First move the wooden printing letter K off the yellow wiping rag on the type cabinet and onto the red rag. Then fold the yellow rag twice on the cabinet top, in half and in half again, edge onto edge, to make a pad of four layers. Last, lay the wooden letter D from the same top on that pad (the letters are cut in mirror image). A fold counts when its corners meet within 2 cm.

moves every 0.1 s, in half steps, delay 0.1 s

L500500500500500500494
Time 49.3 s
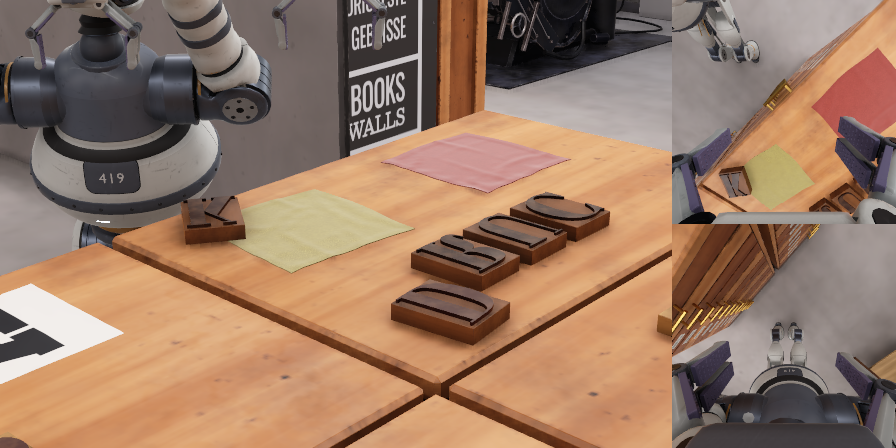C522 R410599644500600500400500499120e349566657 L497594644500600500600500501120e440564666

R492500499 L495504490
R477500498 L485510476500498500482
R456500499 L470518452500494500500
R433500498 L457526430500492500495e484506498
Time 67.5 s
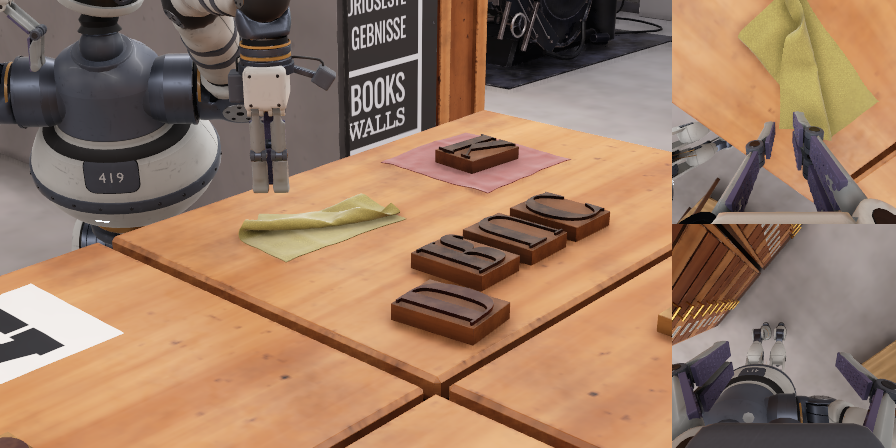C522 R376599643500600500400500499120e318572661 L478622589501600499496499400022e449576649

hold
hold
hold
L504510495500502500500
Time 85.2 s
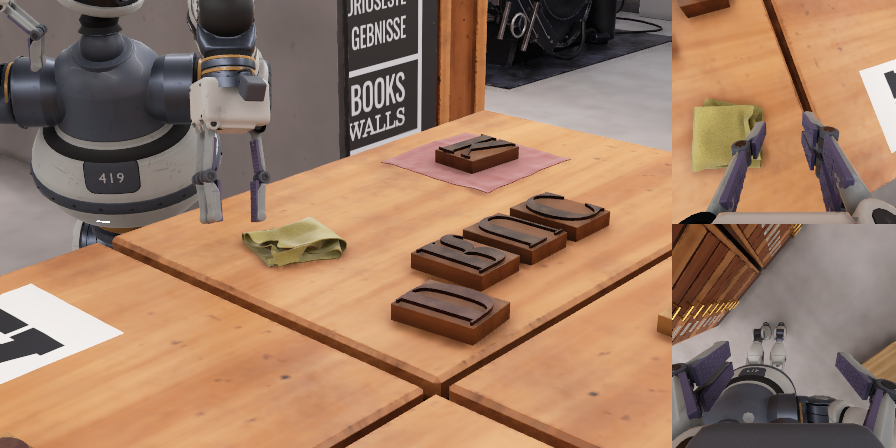C522 R376599643500600500400500499120e318572661 L470619554503591458411483457046e458583643

L536496506497508516500e532490507
L561496513495510520500e552488510
L573498515497510520500e578500513
L578504519e585504513
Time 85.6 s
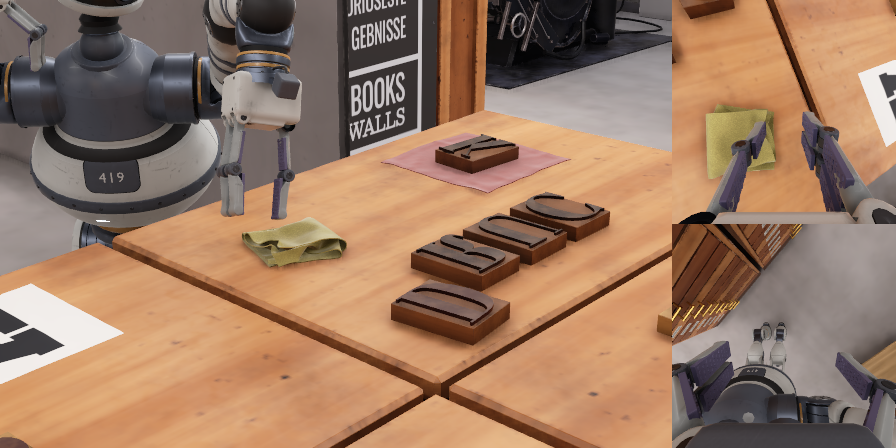C522 R376599643500600500400500499120e318572661 L478619556492590456411474462046e464581645

L578504521501502503500e570504512
L559510519503500497500e545506510
L540514512e530508500
L522520503504498499500e516512497
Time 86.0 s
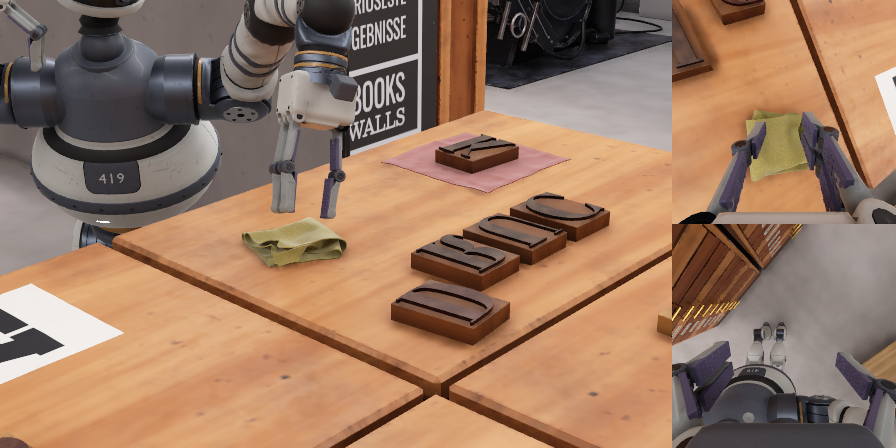C522 R376599643500600500400500499120e318572661 L491620559488590457411471464046e478582647

L508524501
L498520499504500501500
L492520497
L489512494
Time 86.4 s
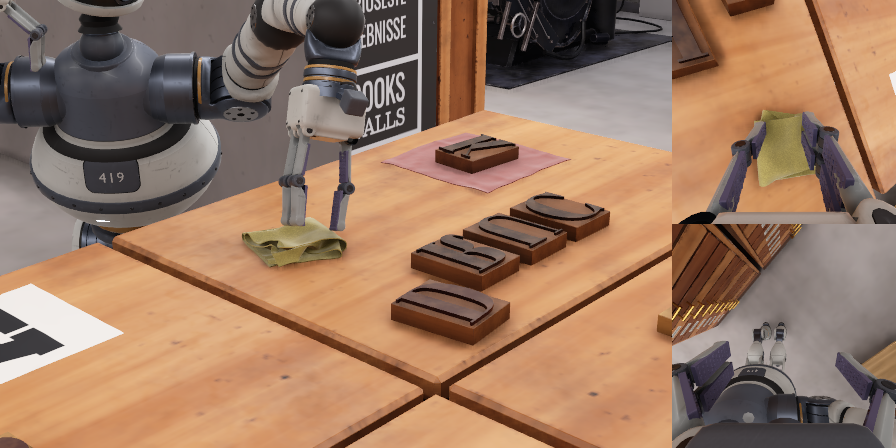C522 R376599643500600500400500499120e318572661 L493624559488591460412472463046e480583647

L489510496
L488508498502500501500
L491508497
L493506495
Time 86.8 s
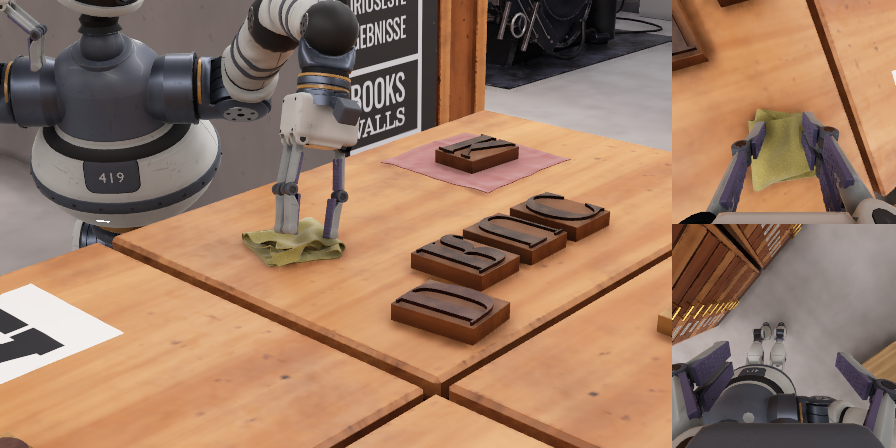C522 R376599643500600500400500499120e318572661 L491626559488591461412472463046e480584646

hold
hold
hold
L498502499502498494500
L494504498505496487500
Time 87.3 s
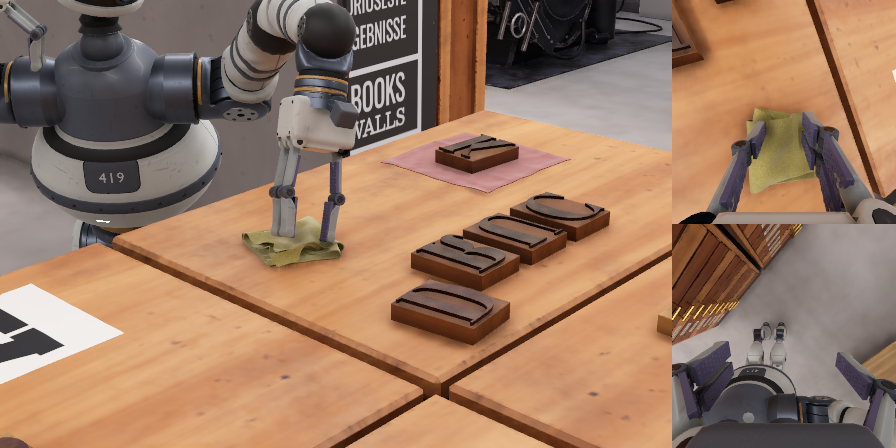C522 R376599643500600500400500499120e318572661 L490627558488591461412472463046e479585645

L489504496505494485500
L488504498505494485500
L490504499505496487500
L490502499503496491500
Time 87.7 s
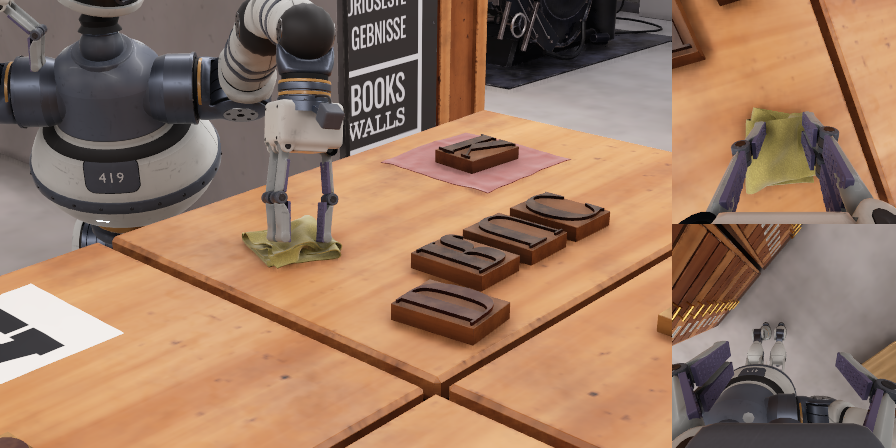C522 R376599643500600500400500499120e318572661 L489628558498593463411481459046e474585644

L494502500
hold
hold
hold
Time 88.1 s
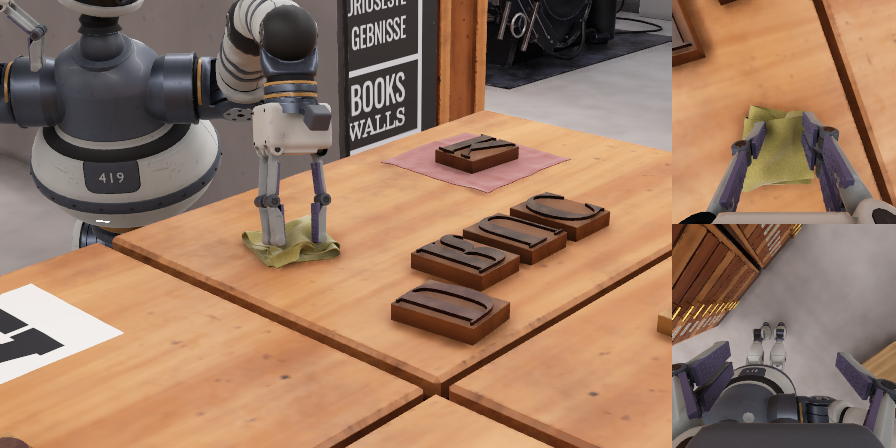C522 R376599643500600500400500499120e318572661 L487628558502594465411486457046e472585643

L500486500498500499500
L499472504496500499500
L497460516498500499500
L495458526502500501500
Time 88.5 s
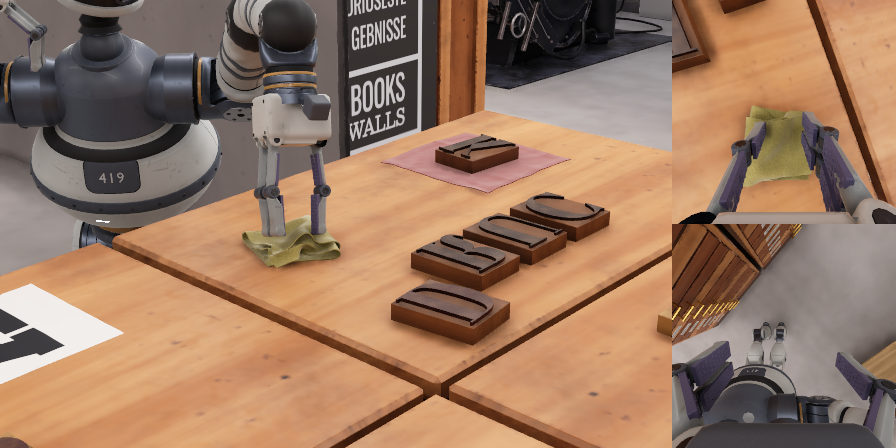C522 R376599643500600500400500499120e318572661 L487625558503593463411485457046e472583644

L495462526
L495474520
L498486512
hold
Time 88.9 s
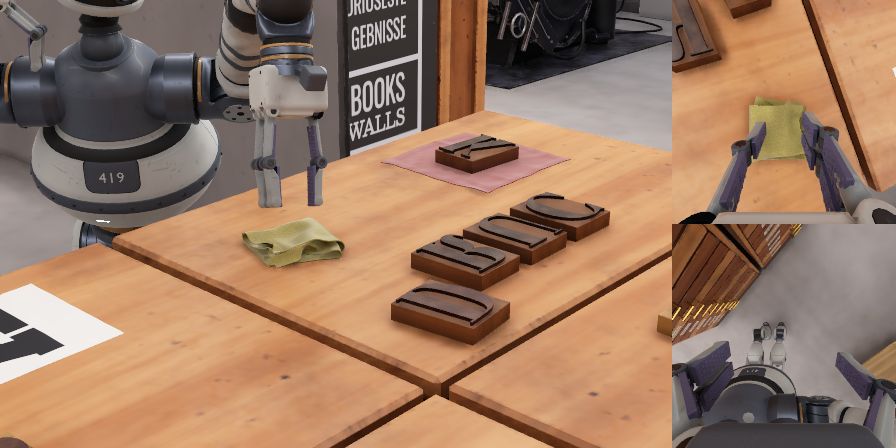C522 R376599643500600500400500499120e318572661 L486618563502593464411486457046e471578648

hold
hold
L512496485494498494497
L526490467486498487491
L542486447474496478500
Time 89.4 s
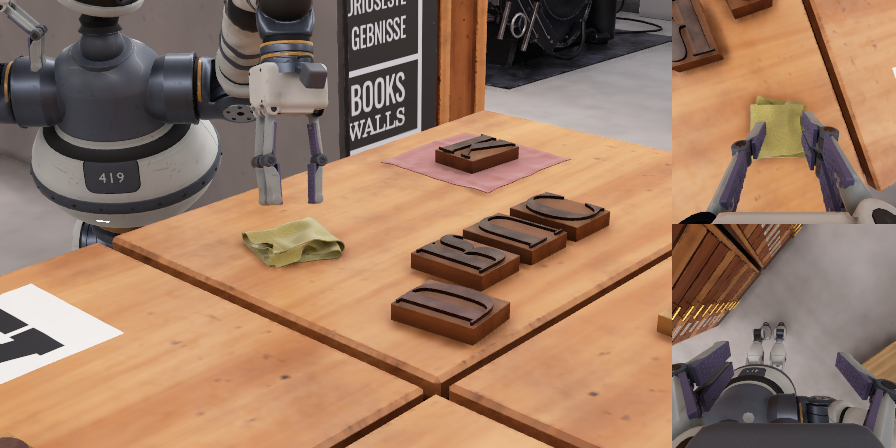C522 R376599643500600500400500499120e318572661 L487617562504593463411486457046e471578648

L553482434465494473484
L559482427460492469500
L562484424458492468493
L564490425456492468500
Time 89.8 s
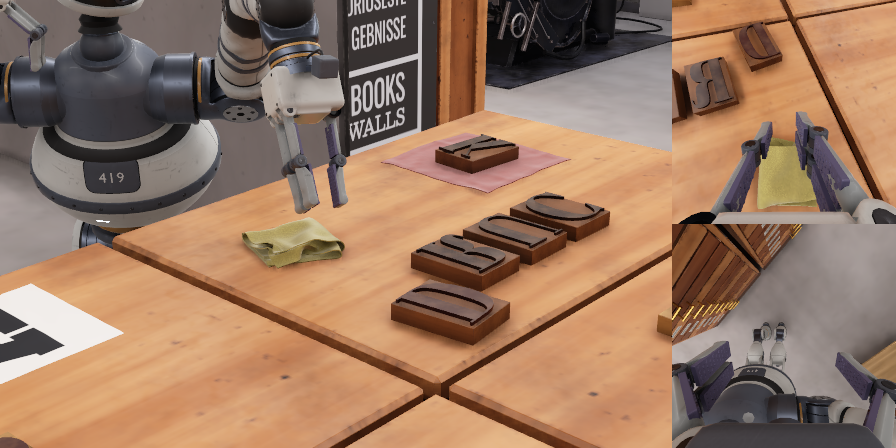C522 R376599643500600500400500499120e318572661 L497614550520581445411492456030e470580647

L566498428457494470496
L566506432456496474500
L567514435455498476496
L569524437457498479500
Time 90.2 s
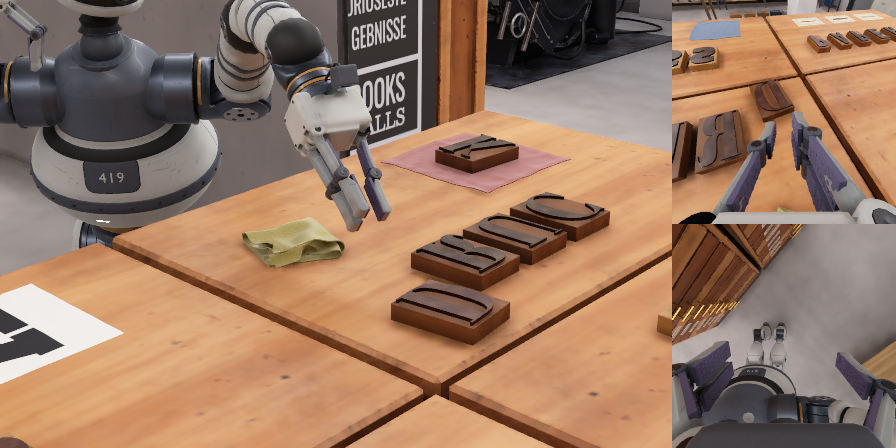C522 R376599643500600500400500499120e318572661 L509614536536558427412496453019e470585643

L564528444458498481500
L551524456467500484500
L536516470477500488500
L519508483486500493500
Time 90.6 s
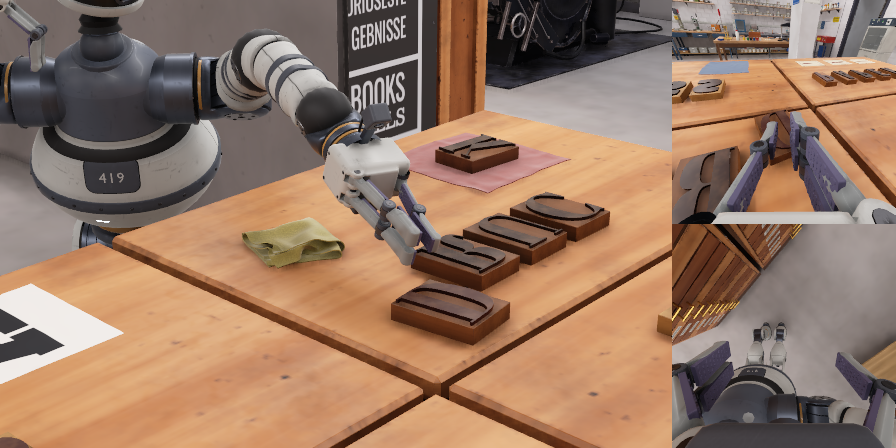C522 R376599643500600500400500499120e318572661 L522619525543532416412495453015e474598637

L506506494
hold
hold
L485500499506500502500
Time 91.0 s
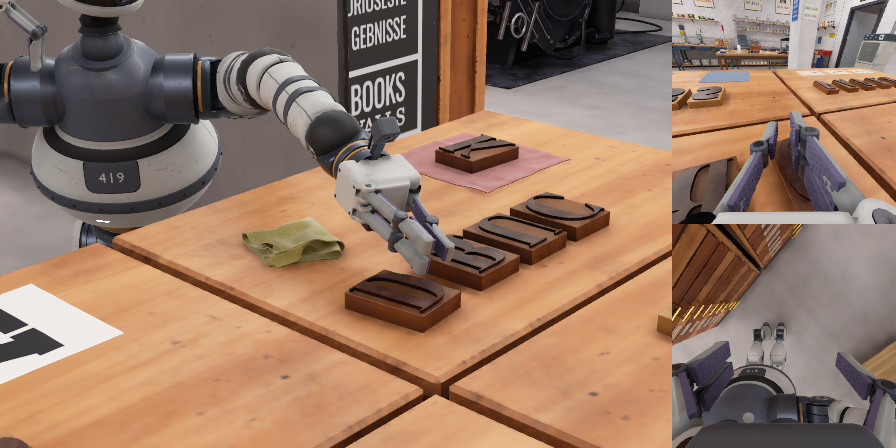C522 R376599643500600500400500499120e318572661 L524620523544526414411495454015e475603636

L469502498509498505500
L456504497511498506500
L454510499511498506500
L462512499511498506500
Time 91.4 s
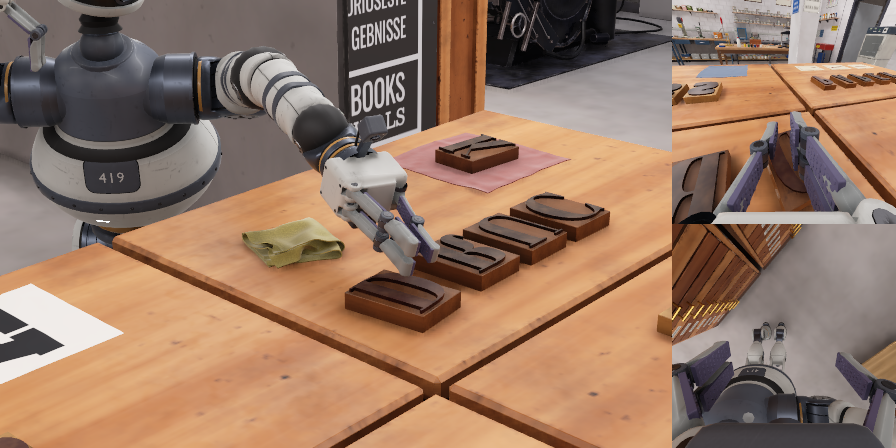C522 R376599643500600500400500499120e318572661 L519620523544531415412495453015e473602636

L470512500511500506500
L483508500507500505500
L493504502
hold
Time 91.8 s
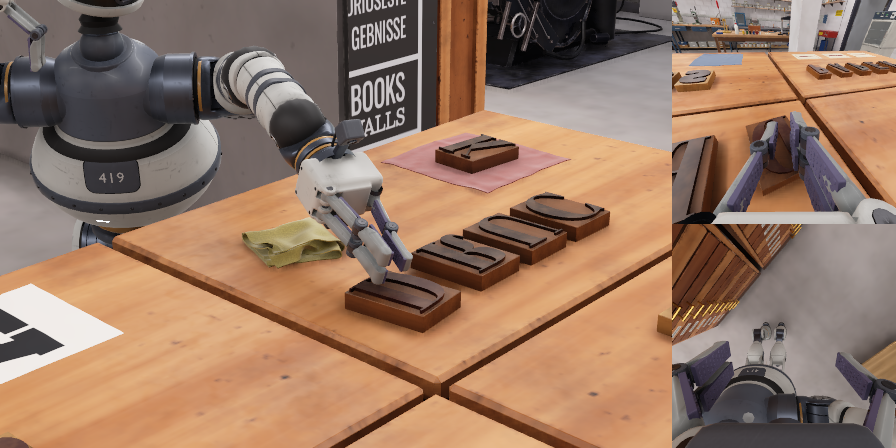C522 R376599643500600500400500499120e318572661 L513622523543538418413495452015e470602635

L500500500
hold
hold
L500502500
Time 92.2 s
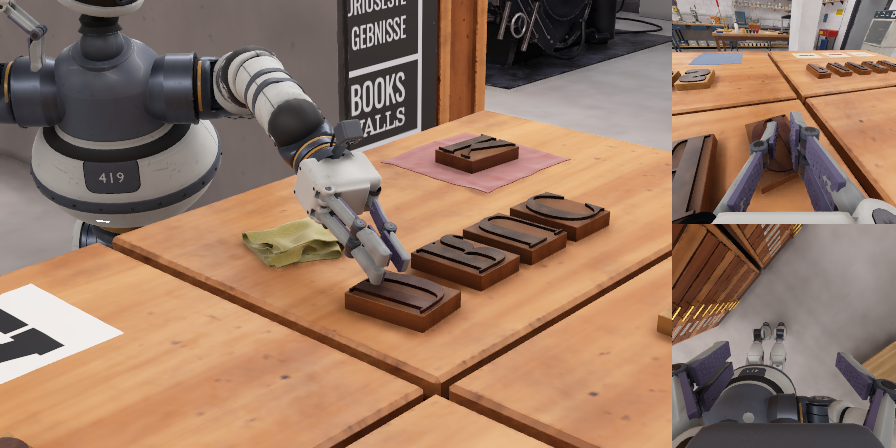C522 R376599643500600500400500499120e318572661 L513623523543538418413495452015e470602635

hold
L500504500
hold
hold
